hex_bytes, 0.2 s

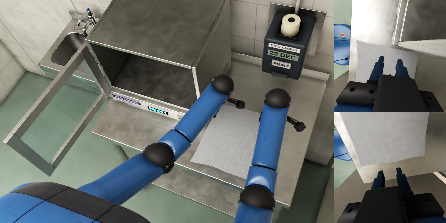R 180 1165 584, 0 100 0, 43 0 90, 32. L -37 1161 689, -25 96 12, 43 0 90, 32. Camera 1325, -15 84 52, 99 17 0

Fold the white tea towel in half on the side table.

8008018F2800800800A9A7BD7FD8EC800800800A87
